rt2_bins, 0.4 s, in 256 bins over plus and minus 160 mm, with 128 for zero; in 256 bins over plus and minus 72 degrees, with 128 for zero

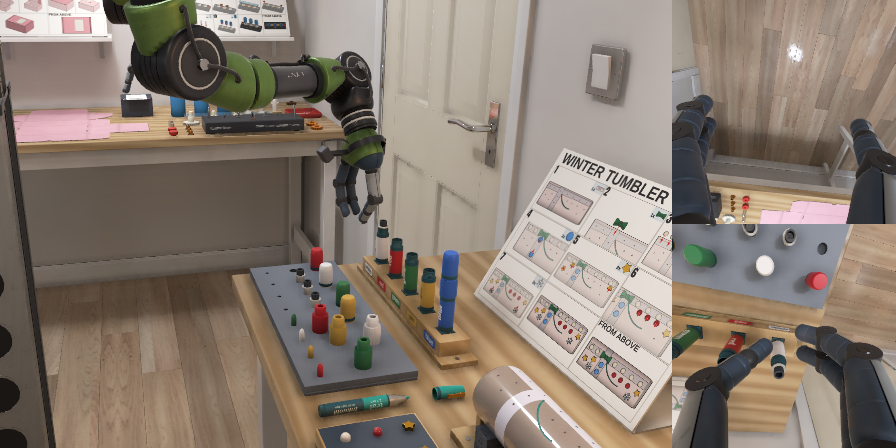R 495 -76 125, -2 8 -100, -21 97 8, 21, tips 0 -20 145, 12 19 146, -12 19 146. L 253 741 238, 0 0 -100, -100 0 0, 126, tips 0 75 145, 12 -74 147, -12 -74 147. Base. Camera 22 -1178 519, 34 88 -33, 93 -36 2

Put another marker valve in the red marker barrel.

0 86 129 109 128 128 123 211 128 128 128 128 128 128 128 128 128 128 128 128 128 128 128 0 128 128 128 128 128 128 128 128 128 128 128 128
